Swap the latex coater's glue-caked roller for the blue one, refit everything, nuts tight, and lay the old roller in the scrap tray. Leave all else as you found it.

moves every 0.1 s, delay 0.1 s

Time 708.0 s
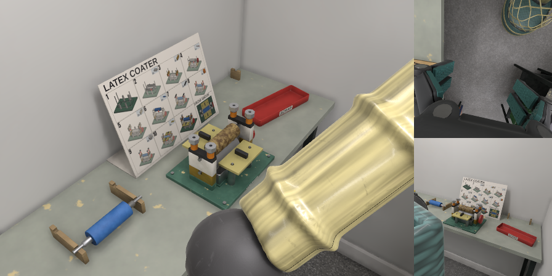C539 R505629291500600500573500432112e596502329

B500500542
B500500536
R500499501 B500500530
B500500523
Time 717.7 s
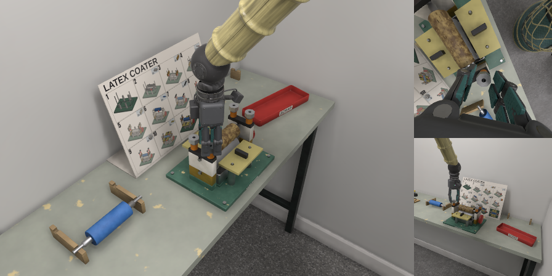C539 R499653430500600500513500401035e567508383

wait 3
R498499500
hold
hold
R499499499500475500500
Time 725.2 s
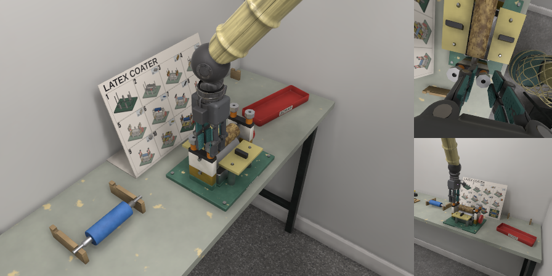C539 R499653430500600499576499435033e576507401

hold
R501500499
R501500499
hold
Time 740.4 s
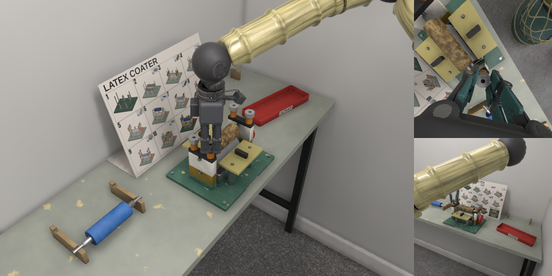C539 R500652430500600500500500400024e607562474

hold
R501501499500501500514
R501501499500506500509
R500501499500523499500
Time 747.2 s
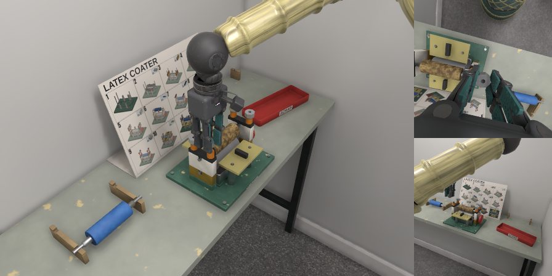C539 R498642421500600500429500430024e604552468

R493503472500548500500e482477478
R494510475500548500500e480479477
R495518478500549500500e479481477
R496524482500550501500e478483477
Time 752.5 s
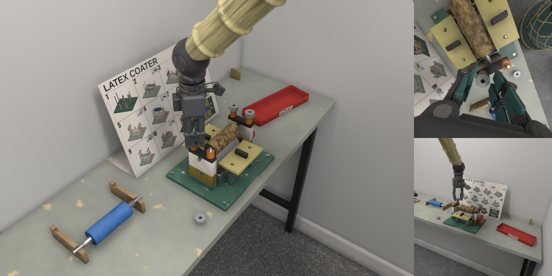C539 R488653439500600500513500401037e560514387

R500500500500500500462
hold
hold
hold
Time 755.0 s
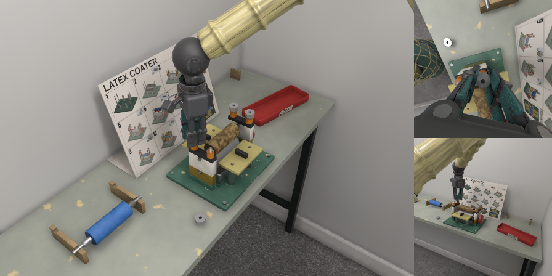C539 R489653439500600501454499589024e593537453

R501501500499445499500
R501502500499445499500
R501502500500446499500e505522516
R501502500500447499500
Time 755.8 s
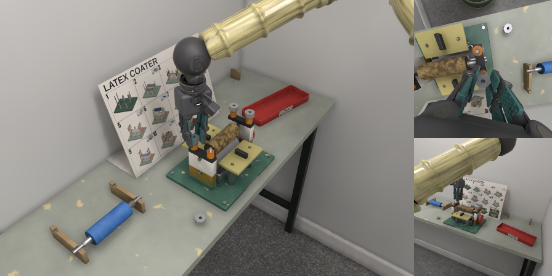C539 R489652439499600500414499449024e599554467

R501502500500484499500
hold
hold
R501502500500502499514
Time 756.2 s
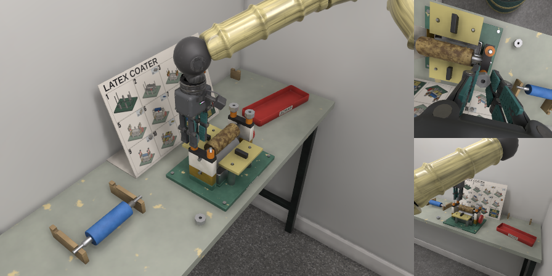C539 R489652439499600500436499423024e600558469

R501502500500507499509
R500501500500525499500
R499499498500543500500e495486491
R499499497500552500500
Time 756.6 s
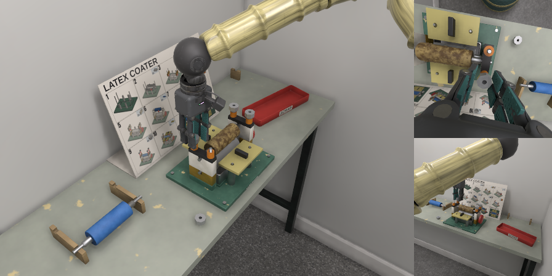C539 R489653439500600500429500429033e599556468

R500500498500554500500e495483489
R500499499500553500500
R500500500500553500500e495482486
R500499499500554500500
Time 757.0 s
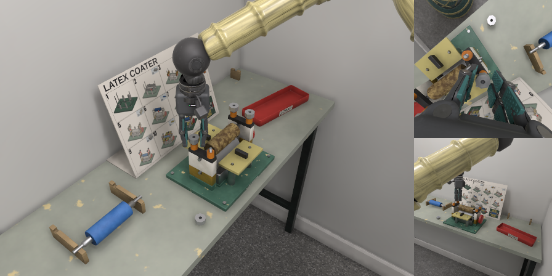C539 R489653439500600500400500508033e597548463

R500499499500555500500e493479483
R500498499501556500500
R501500500500556500500e492478479
R500499500500556500500
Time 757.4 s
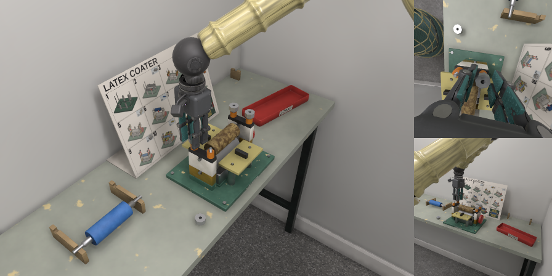C539 R489653439500600500438500579033e594539456

R501499500500556500500e490478475
R500499500501556500500
R500500499500556500500e486478470
R499499499500556500500
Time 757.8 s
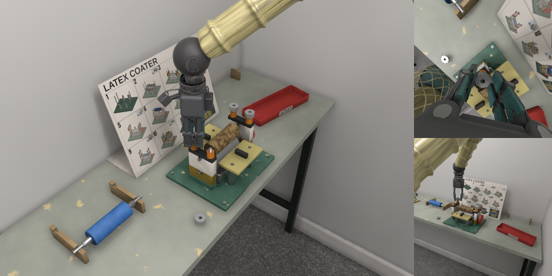C539 R489653439500600500518500598033e589529444

R500499500500556500500e485480467
R500499500501556500500
R500499499501555500500e483482463
R500499499500555500500
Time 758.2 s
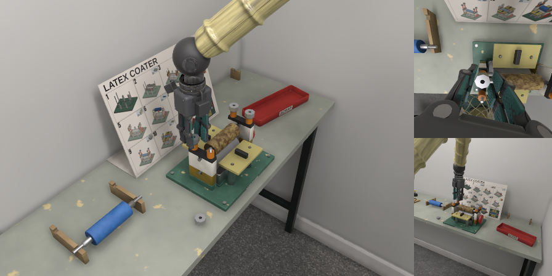C539 R489653439500600500580500561033e582520430

R500499500500556500500
R500499500500556500500
R500499499501555500500e481491460
R500499499501556500500
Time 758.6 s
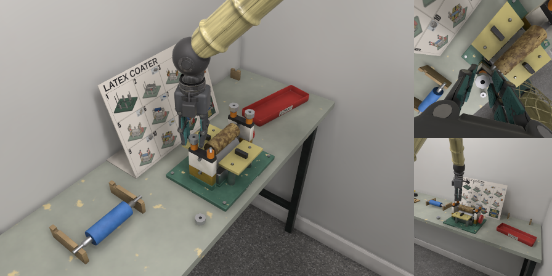C539 R489653439500600499596500471033e574514412

R500499499500556501500
R500499500500555501500e479499460
R500499500500554500500
R500500499500539500500
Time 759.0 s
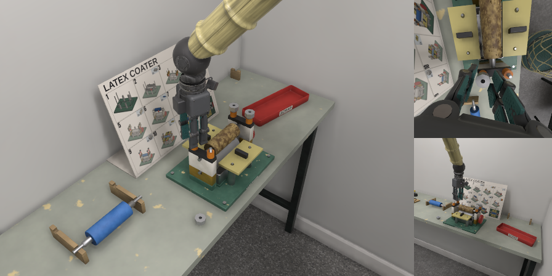C539 R489653439500600500542500409033e565513395

R500500499501517500500e494502488
hold
R500500500
hold
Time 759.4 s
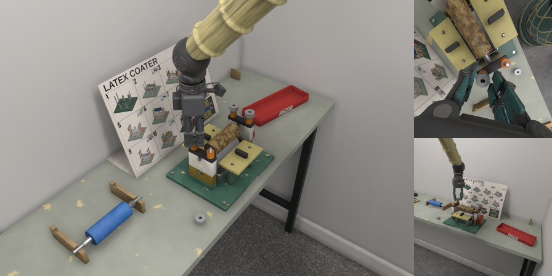C539 R488653439500600500507500400033e561513388

hold
hold
R501500500
hold
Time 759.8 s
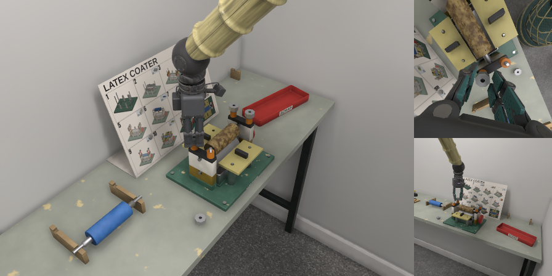C539 R488653438500600500508500400033e561513387

hold
R500499500500498500466
R500500500500493500500
R500500500500475500500
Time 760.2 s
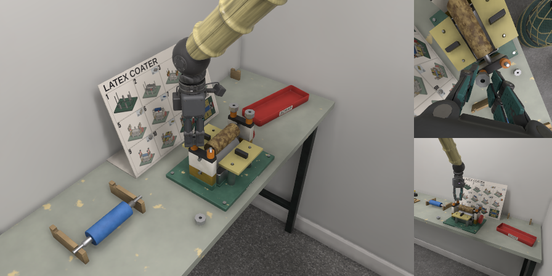C539 R488653439500600500510500401025e561513388

R500500499499455499500
R500500499499445499500e521500541
R500501499499444500500
R500501499499444500500e523504545
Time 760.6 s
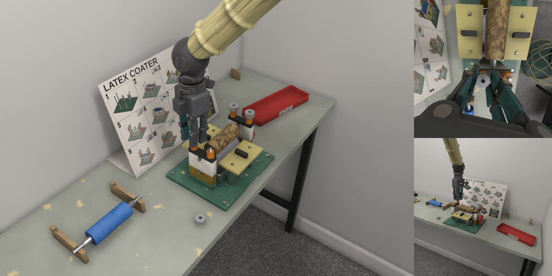C539 R488653439500600501569500428024e567513399

R500501499499444500500
R500501500499444500500e523510547
R500501499499444499500
R500501500499444499500
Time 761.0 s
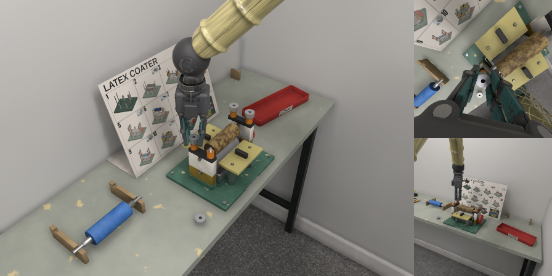C539 R488653439500600501600500493024e576515416

R500501499499444499500e520520545
R500501499499444499500
R500502500499443499500
R500502499499443499500e516525538
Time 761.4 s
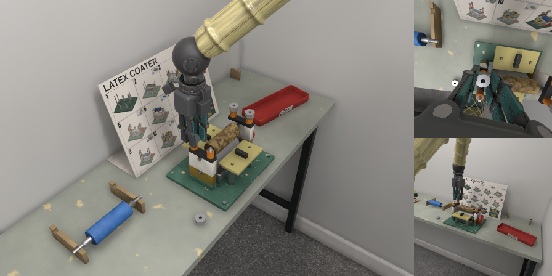C539 R488652439500600501564499577024e585522433

R500502499499444499500
R500502499499444499500
R500502499499444499500e512527531
R500502499499444500500
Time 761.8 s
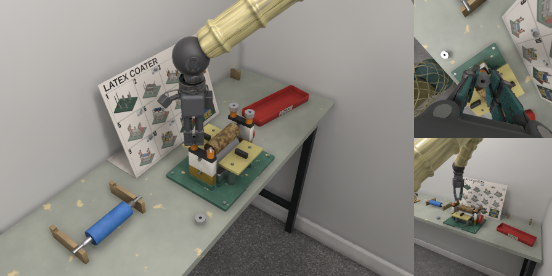C539 R489652439500600501485499599024e591531447

R500502499499444500500
R500502499499444499500e508526524
R500502499499444499500
R500502499499445499500
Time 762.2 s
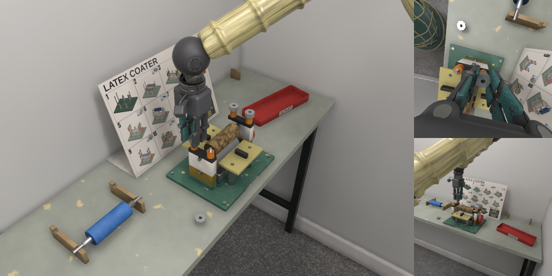C539 R489652439500600501423499564024e595542458

R500502499499446499500e506523517
R500502499499446499500
R500502499499446499500
R500502499499446499500e502519512
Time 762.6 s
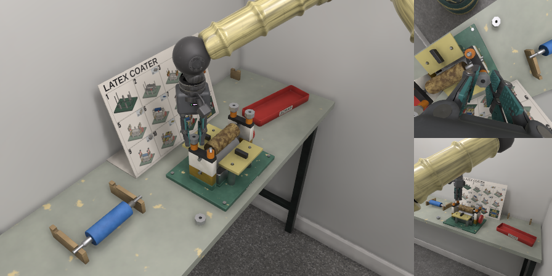C539 R489652439500600501401500488024e598551465

R500502499499447499500
R500502499500463499500
R500502499500484500500
hold
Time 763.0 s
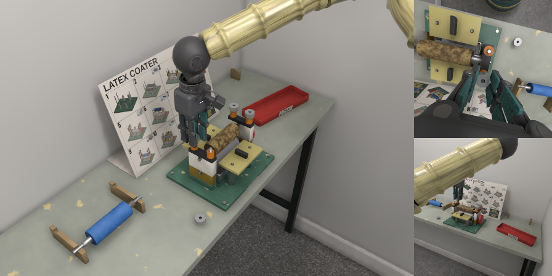C539 R489652439500600500434500425024e599557469

hold
R500502499500501500515
R500502499500506500509e499502501
R500502499500525500500
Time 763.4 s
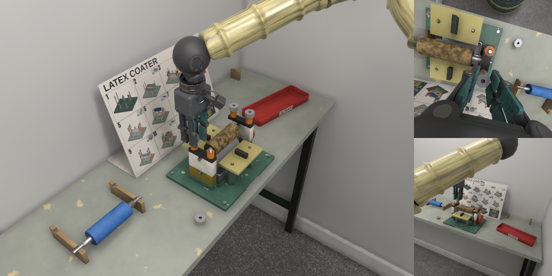C539 R489652439500600500434500425029e599557469

R500501499500543500500
R500499499500552500500e497485490
R500499499500554500500
R501500500500554500500e496483488
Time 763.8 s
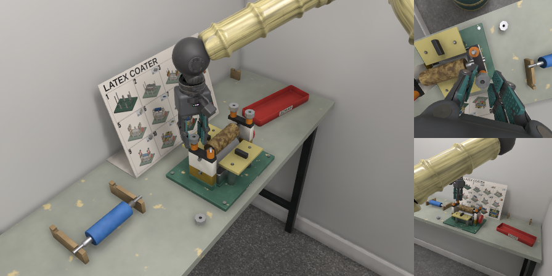C539 R489653439500600500402500479033e598553466

R500499500500553500500
R500499499500554500500e495481486
R499498499501555500500
R500499499501556500500e493478481
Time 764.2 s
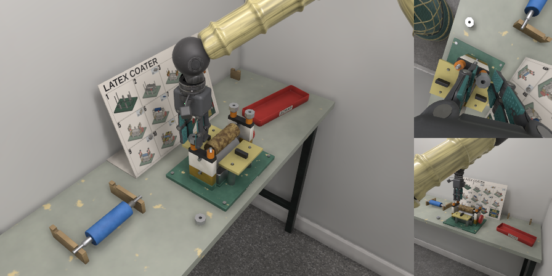C539 R489653439500600500412500547033e596545461

R500499499500556500500
R500500500500556500500
R500499500500556500500e490476475
R500499499501555500500
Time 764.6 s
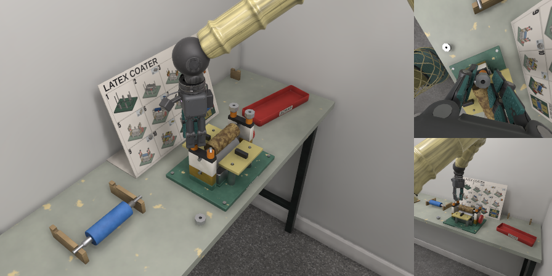C539 R489653439500600500487500599033e592535451

R500499499501555500500e488477471
R500499499500556500500
R500499500500556501500
R500499500501556500500e484480463
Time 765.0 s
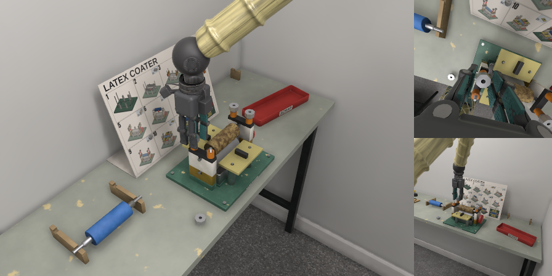C539 R489653439500600500556500583033e587525439

R500499499500556500500
R500500499500556500500
R500499500500555500500e480485460
R500499499501555500500e481488461
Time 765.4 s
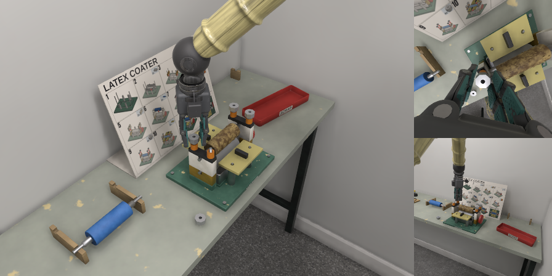C539 R489653439500600500600500502033e579517422

R500499499501556500500
R500499500500556500500
R499499500500556501500e480496460
R500500499500555500500
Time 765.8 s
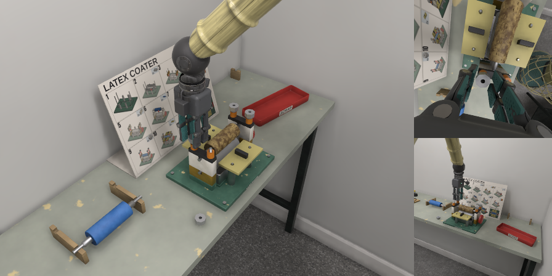C539 R488653439500600500568500427033e570513405

R500500499500554500500
R500499499501539500500e485501471
R500499500501517500500
R501500500
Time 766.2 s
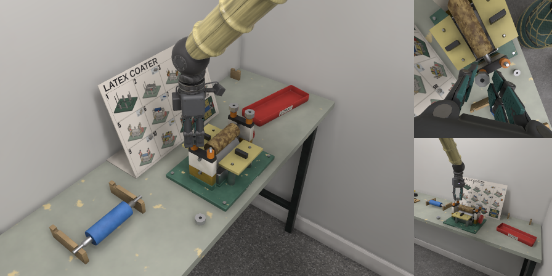C539 R488652438500600500508500400033e562513389

hold
R499500499500499500466
R499499499500498500500
R501500500500497500500
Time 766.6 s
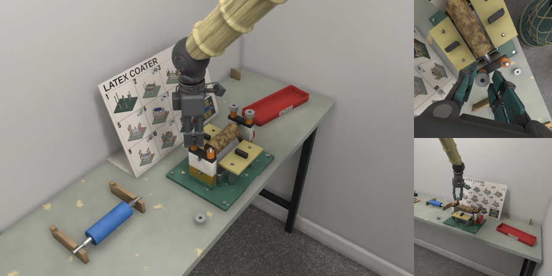C539 R488653438500600500508500400029e562513389

R500500499500481500500
R500500499500459499500
R500500499499447499500
R500500499499444500500e523502544
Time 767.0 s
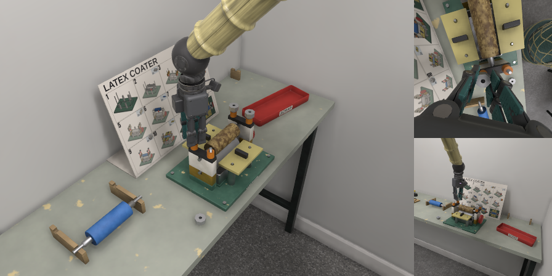C539 R488653439501600501547500412024e565513394

R500500499499443500500
R500500499499443500500e523507547
R500501499499444500500
R500501499499444499500e522514546
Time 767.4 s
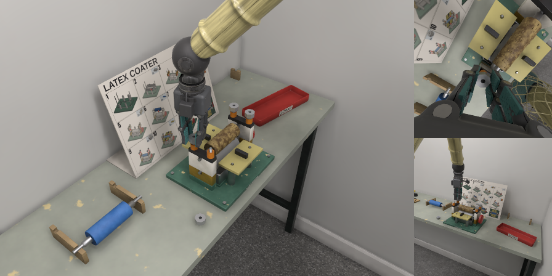C539 R488652439500600501594500466024e574514412

R500501499498444499500
R500501499498444499500
R500501499499444499500e518520542
R500501499499444500500
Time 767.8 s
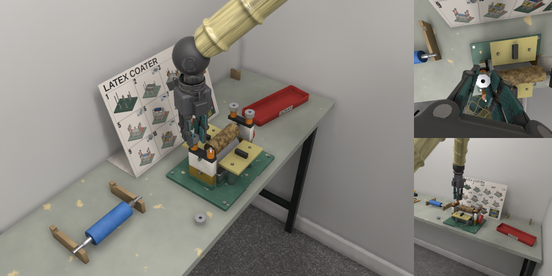C539 R488652439500600501583500556024e583520429

R500501499499443499500
R500501499499443499500e514526534
R500501499499444499500
R500501499499444500500e513527531
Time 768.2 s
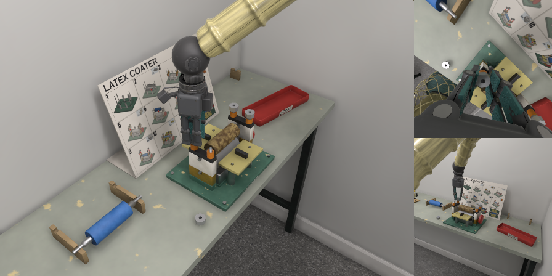C539 R489652439500600501513499599024e589529445

R500502499499444500500
R500502499499444499500e509526526
R500502499499443499500
R500502499499443499500e508525521
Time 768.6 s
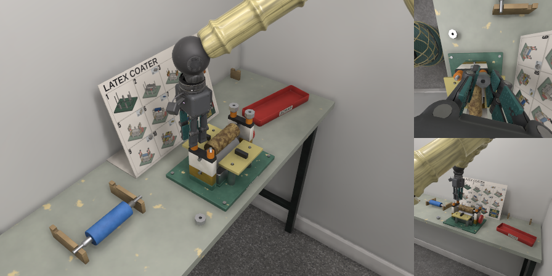C539 R489652439500600501435500576024e594539456

R500502499499445500500
R500502499499446500500e506523517
R500502499499446499500
R500502499499446499500e504521514
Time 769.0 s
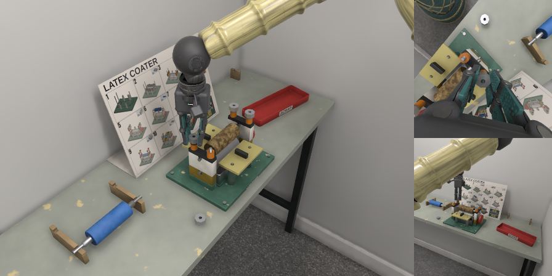C539 R489652439500600500400500504024e597549463

R500502499500447499500
R500502499500447499500e502518511
R500502499500456499500
R500502499500477499500
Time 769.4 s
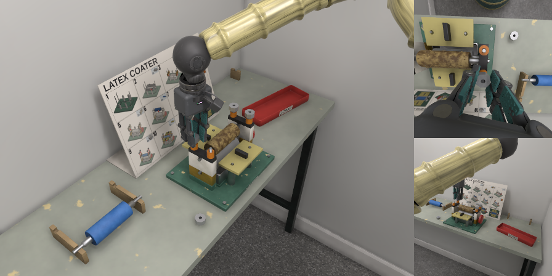C539 R489652439499600500427500432024e599556469

hold
hold
R500502499500501499514
R500502499500506499509
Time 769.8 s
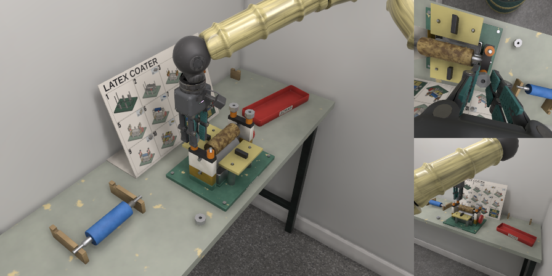C539 R489652439499600500435500424025e599558470

R499501499500525500500
R500499499500544500500e498488493
R501499499500552500500
R501499500500554500500e497484490
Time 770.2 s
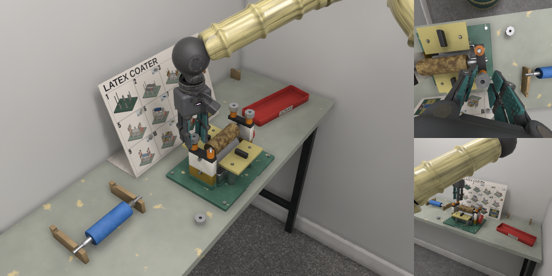C539 R488652439500600500413500451033e598555468

R500499500500554500500
R500499499500554500500e495482487
R500500499500554500500
R500499499501554500500e494480483
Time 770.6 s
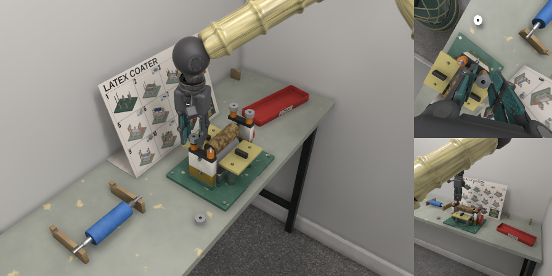C539 R489652439500600499408500539033e597548463

R500499499501555500500
R500499499500556500500
R500499499500556500500e491477479
R500499500500556500500
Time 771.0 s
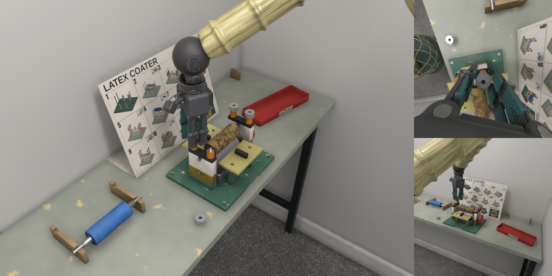C539 R489652439500600500467500594033e594538454

R500499500501556500500e489477473
R500499499501556500500
R500499499500557500500
R500499500500557501500e485478467
